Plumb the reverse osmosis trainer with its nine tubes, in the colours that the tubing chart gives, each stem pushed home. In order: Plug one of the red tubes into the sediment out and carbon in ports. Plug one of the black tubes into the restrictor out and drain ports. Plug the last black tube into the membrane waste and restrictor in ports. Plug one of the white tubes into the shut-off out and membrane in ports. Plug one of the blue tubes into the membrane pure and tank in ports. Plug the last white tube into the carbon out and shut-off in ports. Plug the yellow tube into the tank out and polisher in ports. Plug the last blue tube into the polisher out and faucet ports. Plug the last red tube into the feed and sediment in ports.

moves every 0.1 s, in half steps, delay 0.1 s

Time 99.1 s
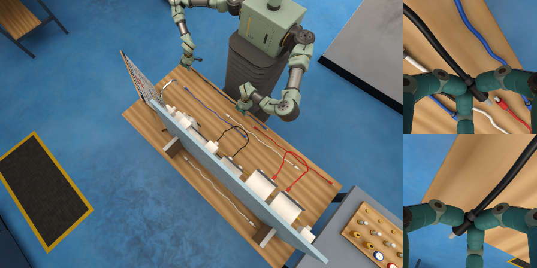C571 R461811490484598510437498422009t500485632i509508631m495510630e456723546 L559811396505599490576503565008t500515632i508493632m496491631e594718355

hold
hold
hold
B499501500
B499505500
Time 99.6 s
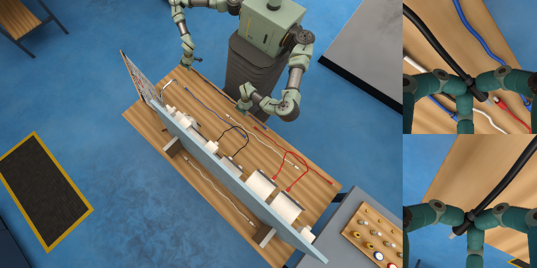C571 R461811490485598511437498422009t500485632i509508631m495510630e456722546 L559811396506599490576502565008t500515632i508493632m496491631e594718355

B500514500
B500525500
B500535500
R508494494 B500545500
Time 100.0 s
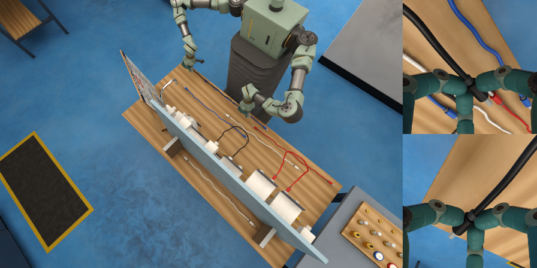C571 R467811484485598510437498422009t500485632i509508631m495510630e463722539 L565811390506599489576502565008t500515632i508493632m496491631e602718348

B500553500
B499559500
B499563500
B500567500
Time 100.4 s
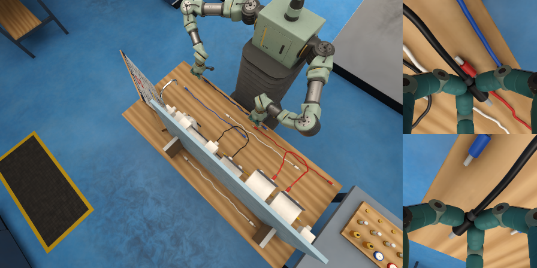C571 R486811467484598511437498422009t500485632i509508631m496510630e480723523 L584811373506599490576502565008t500515632i508493632m496491631e619718331

B500570500
B499570500
B499568500
B500565500
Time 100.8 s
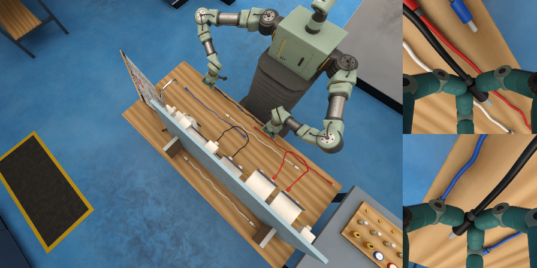C571 R507811447484598511437499422009t500485632i509508631m496510630e502723503 L605811353506599490576502565008t500515632i508493632m496491631e640718311

B500561500
B499555500
B499547500
B500539500
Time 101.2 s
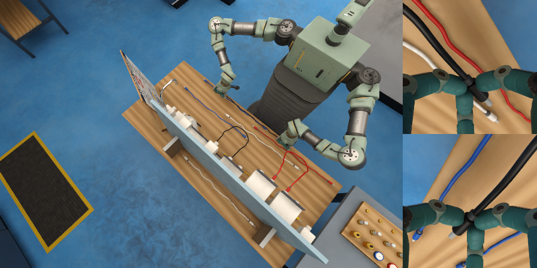C571 R524810430484598511437499422009t500485632i509508631m496510630e519723487 L622811336505599490576502565008t500515632i508493632m496491631e657718295

B500529500
B500519500
hold
hold
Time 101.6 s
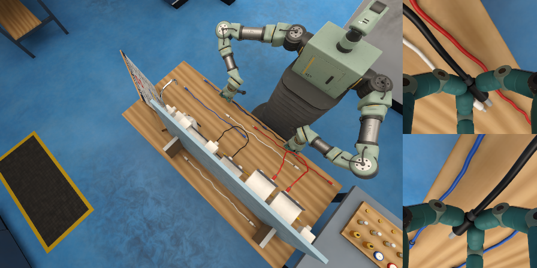C571 R531810424484598511437499422009t500485632i509508631m496510630e525723480 L629811330505599490576502565008t500515632i508493632m496491631e663718289

hold
hold
hold
hold
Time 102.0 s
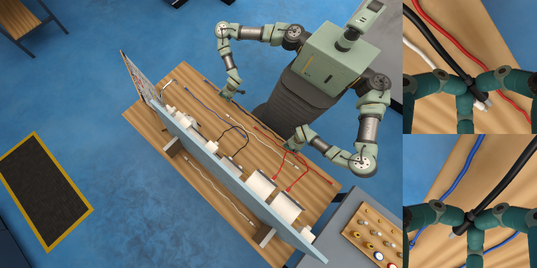C571 R530811425485598511437498422009t500485632i509508631m496510630e525723481 L628811331506599490576502565008t500515632i508493632m496491631e663718289

hold
hold
hold
R491482480497486500500 L480494495500514503500
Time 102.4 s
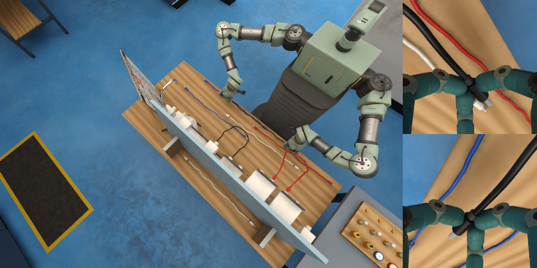C571 R530811425484598511437498422009t500485632i509508631m496510630e525723480 L628811331506599490576502565008t500515632i508493632m496491631e663718289

R480466458496472499500 L459490488500528506500
R469450434493460499500 L439484480502540507500
R465442421493454499500 L429480476500546508500
R465438416490450499500 L423478473500550508500
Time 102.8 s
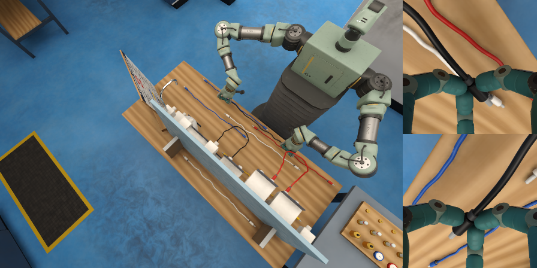C571 R526805417484599505452497413009t500485632i509508631m495510630e524720478 L620809328501599489586504551008t500515632i508493632m496491631e661717289

R466438414490448499500 L420478473500552508500
R469438414490448499500 L420478470500552508500
R473438413490448499500 L420478470502552510500
R479440410490450499500 L419478469500552511500
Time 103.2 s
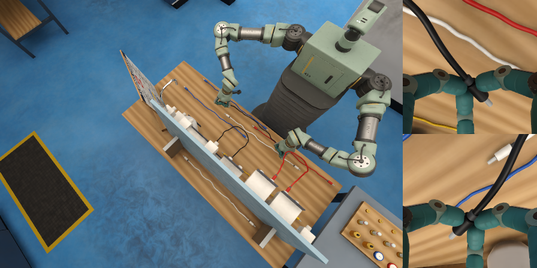C571 R520796403485599496478492403009t500485632i509508631m496510630e522718473 L607806324494599490597508525008t500515632i508493632m496491631e659715290

R483442408490450499500 L419478469500552511500
R486442405490448499500 L417478464500552511500
R489442403490448499500 L416478463502550510500
R493440398490448499500 L413478460502550510500
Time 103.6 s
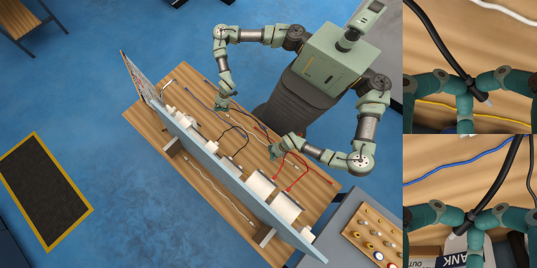C571 R517787388488598487505487401009t500485632i509508631m496510630e520715465 L593803319486599494599513497008t500515632i508493632m496491631e657715291

R494440394490448499500 L412476459502552510500
R497442391490450499500 L410478460502552510500
R498448390490450499500 L409482462500552511500
R503458391490450499500 L410492472500552511500
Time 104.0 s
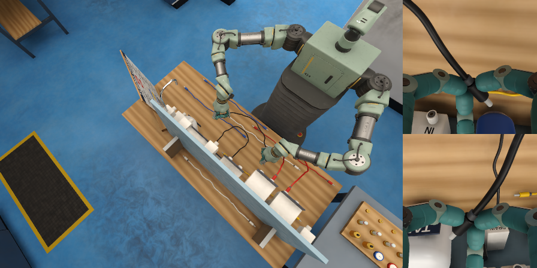C571 R516779371494598479532482407009t500485632i509508631m496510630e519714454 L578800313481598499594518471008t500515632i508493632m496491631e652716293

R504470395489448500500 L412504481500552511500
R506486402489448500500 L415520496500552511500
R504504409489448500500 L418534507500552508500
R503520414490448499500 L418550518499552510500t500488493i489509490m507511491
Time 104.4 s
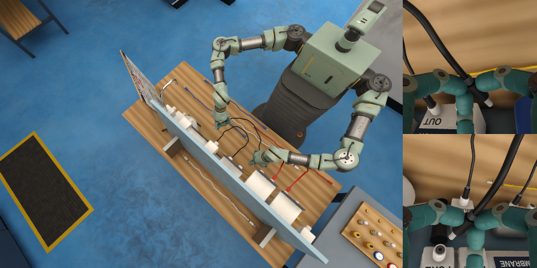C571 R516776355501596473556477421009t500485632i509508631m496510630e520715441 L564803311477597506581523446008t500515632i508493632m496491631e645723297

R502530418490450499500 L420558522499550510500t500487492i487510488m509512489
R495530428492460500500 L428552517500540508500t500485491i485511486m511512488
R491524441494472500500t500511494i490491492 L442540508500530506500m511513487
R492514462i491492492 L465522502
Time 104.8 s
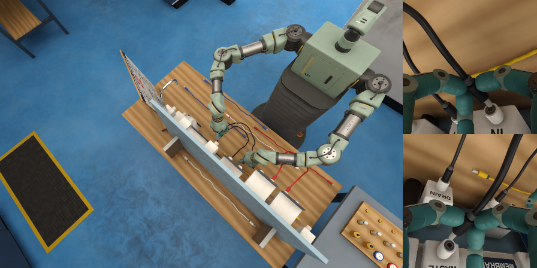C571 R515781343508595470573474437009t500485632i509508631m496510630e523721430 L552811313475596512565526429008t500515632i508493632m496491631e635733307

R495504479499492501500 L483510500t500486492i486511488m510512489
Ri491492492 Lt500489494i489509491m507510492
L501498501
Li489509490
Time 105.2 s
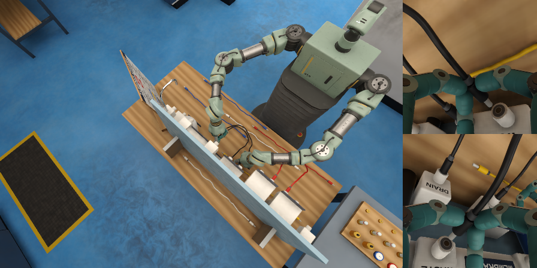C571 R514782340509595470575474440009t500486632i509508631m495510630e524722427 L549813313475596513562526426008t500515633i508493632m496491631e632735310

hold
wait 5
L503494494500498500500
R504496499 L503494489500496500500
R500496492500502500500 L500494489
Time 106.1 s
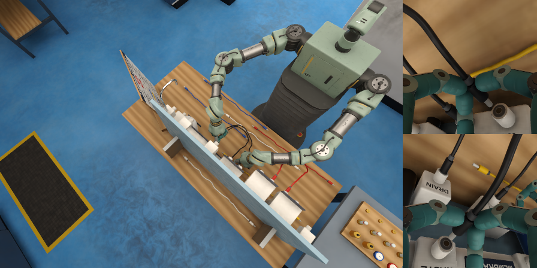C571 R514782340509595470575474440009t500486632i509508631m495510630e524722427 L549813313475596513563526427008t500515633i508493632m496491631e632735310

R496496485500504500500 L498496490
R493496485 L497496492
R493496487 L496496493
R493496490 L496496493
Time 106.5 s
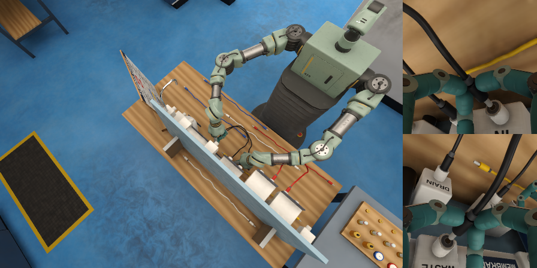C571 R513782338509595470574474439009t500486632i509508631m495510630e524722424 L548813311475596513564526427008t500515633i508493632m496491631e631735310

R494496492 L496496493
hold
hold
hold
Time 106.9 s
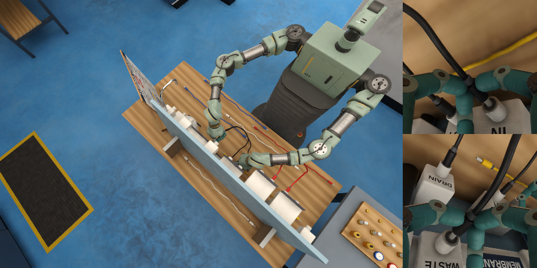C571 R512782337509595470574474438009t500486632i509508631m495510630e525722423 L547813310475596513564526427008t500515633i508493632m496491631e630735312

R503496500 L503496500
hold
hold
R499496496 L497496494
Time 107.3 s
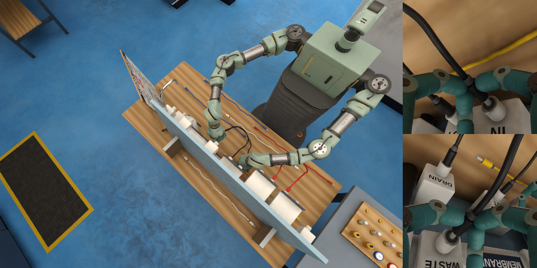C571 R512782336509595470574474438009t500486632i509508631m495510630e525722423 L547813310475596513564526427008t500515633i508493632m496491631e630735312

R493496490 L493496490
R491496486 L491496486
R488496486i490491491m506489492 L490496485t500487492i487510488m509512490
R490498487496502504500t500513493i489490490m508488491 L491496486493496507500t500486491i486511487m510512488
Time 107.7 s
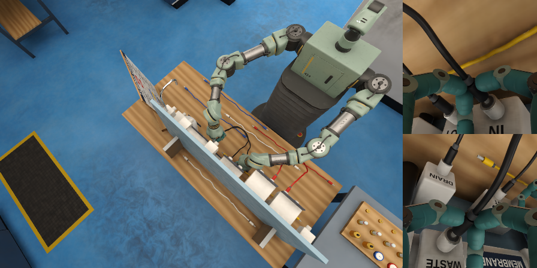C571 R511782335509595470574474438009t500485632i509508631m496510630e526722420 L546813309475596513564526427008t500515633i508493632m496491631e627736314

R491498489492504509500t500514491i487490488m509487489 L491496486485492516500t500485490i484512485m511513487
R490498487487506513500t500515490i486489487m510487488e496500510 L491496486476490522500m511513487
R491496486486506512500t500515491 L491496486476490524500
R490496487493504507500 L491494486485496516500
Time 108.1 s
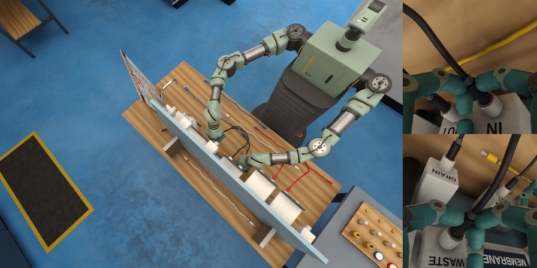C571 R510782335504594466574474438009t500485632i510508631m497509630e525723422 L545813308468595504564525428008t500515633i508493632m496491631e631735311

R493496490500500500500 L493494487496500507500
hold
L494492489501500499500
R500496497 L498494493500500500500e494492503
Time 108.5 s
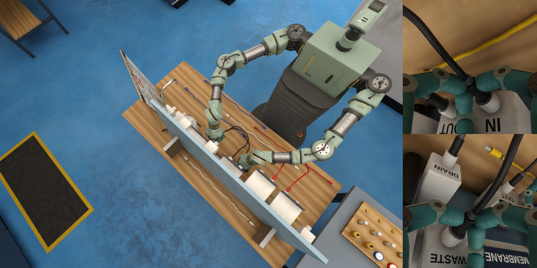C571 R509782334503594466574475438009t500485632i510508632m497509630e525722422 L545813308464593501564525427008t500515633i509493633m497491631e632735310

R504496501 L503494497
L504494499
hold
hold
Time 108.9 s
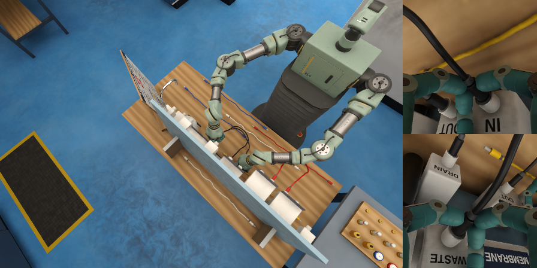C571 R509782334504594466574474438008t500485632i510508631m497509630e525722423 L545813308465594502564525428008t500515633i509493633m497491631e632734309

hold
hold
L503492497504498496500
L501490499508498491500
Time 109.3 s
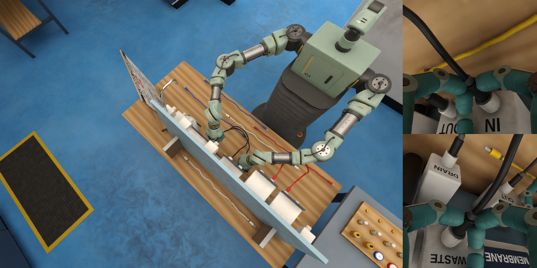C571 R509782334503594466574474438008t500486632i509508631m497509630e525722423 L545813308465594502564526428008t500515633i508493633m497491631e632734309

L500490497508498491500
hold
L500492497
hold
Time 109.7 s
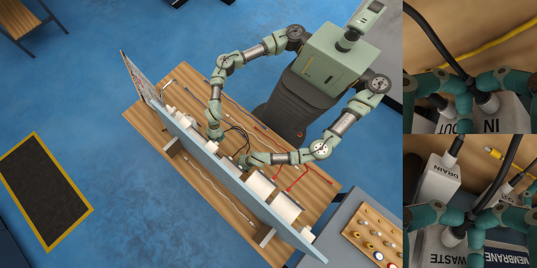C571 R509782334503594466574474438008t500486632i509508631m497509630e525722423 L545813308469595505566526429008t500515633i508493633m497491631e630734311

L497494494496498504500
L494494492492496509500
L494494489487496513500
L491492486486496514500
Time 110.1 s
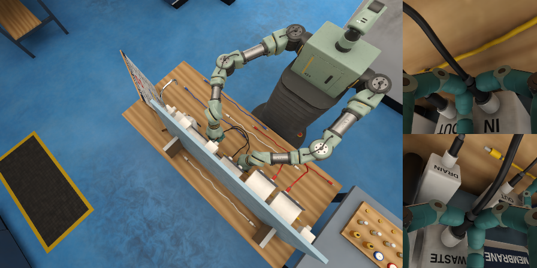C571 R509782334503594465574474438008t500485632i509508631m497509630e525722423 L545813308466594502566525430008t500515633i509493633m497491631e631734310

Rt500514492i487490489m508488490 L491492486492498509500
Rt500515490i486489487m509487488 L491492486497500503500
Rm510487488 L491492486501500499500
Rt500516490i486489487 L493492487
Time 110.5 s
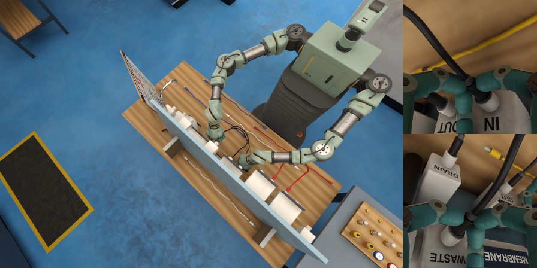C571 R509782334503594465574475438008t500485633i509508632m497509631e525722423 L544813307464593500566525430008t500515633i509493633m498491631e632734310

L497492492
L503492497
hold
L503492497
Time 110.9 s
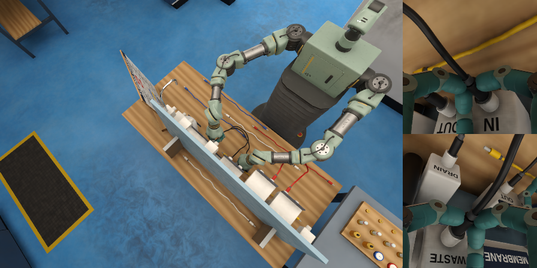C571 R509782334504594466574474438008t500486633i509508632m497509631e525722423 L544813308465594501567525430008t500515633i509493633m497491631e632734309

R503496500
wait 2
Rm510488488 L501492499t500484490m511512487
Rt500511493i490492491m506491492 L503492500t500489493i489508490m506509491
R503490503t500502497i500497497m496497498 L506486500t500498497i499502496m495503497
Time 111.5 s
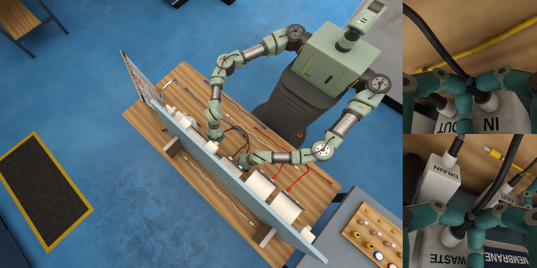C571 R509782334504594466574474438008t500486633i509508632m497510631e525722423 L545813308465594500566525430008t500515633i509493633m497491631e632733309

R503482506t500495500i507501501m488501502 L510480501t500504500i507498500m487499501
R506470514t500494500i509502501m486502502 L516468504t500505500i509497501m486498502e513474484
R510460524500502500500i509502502m486501503 L527460510t500505500i510497502m487497503
R519456544500510500500m493500501 L548454516500490500500t500502500i505498501m489498502
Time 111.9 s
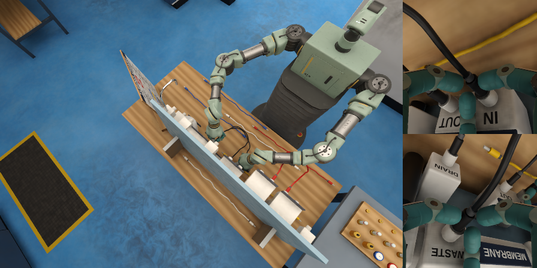C571 R510779335503594465574474438022t500480632i516509633m484511632e524720425 L546809308464593500566525429022t500520633i516491633m485490632e634730306

R523460559503520500500i501501500m498499500 L571456524500478497500i501499500m495500501
R525474566504530501500t500501501 L584468526499466496500m500501500
R524490565506538503500t500501500 L588482524500458494500m503501500
R521506559506542503500m501500500 L587496517500454494500
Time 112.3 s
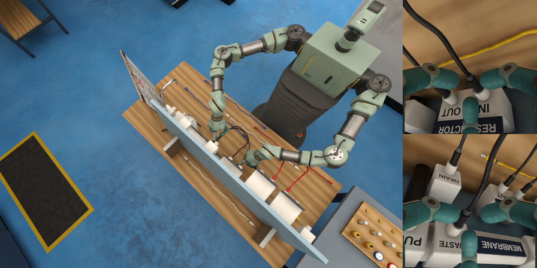C571 R513774345498594467565476428025t500480633i518510633m482510633e521716435 L557804311466594494576524440026t500520633i518490633m481490633e642722299

R519516555507544501500 L582504513500452494500
R518522553507546501500 L582510510500452494500
R518524556507546501500 L585510510500450494500
R519526561506546503500 L588510510500450494500
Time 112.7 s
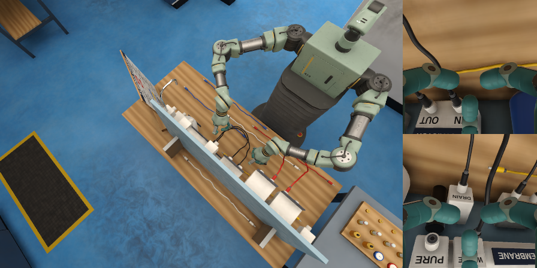C571 R515778353490595472546479414024t500480632i518510633m482510633e520715441 L570806312472595486590521461025t500520633i518490633m483490633e646720296

R521528562504546501500 L592510511500450494500
R522530563506546503500 L593512510500450494500
R522532563507546501500 L595512511498450493500
R522534561507546501500 L593512510498450493500
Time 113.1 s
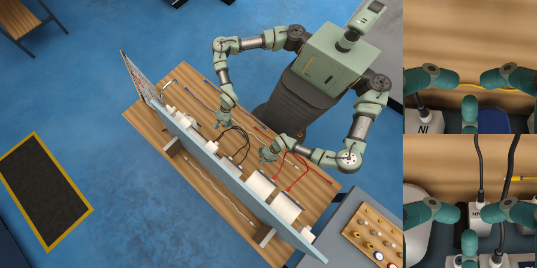C571 R518783363482596478523482404024t500480632i518510633m482510633e520715446 L585808314479595479597518487024t500520633i518490633m483490633e651719294

R523538559507546501500 L593512510498450493500
R523540556506546503500 L592514509498450493500
R523542556506546503500 L593514507498450493500
R525542555506546503500 L592514506497450494500
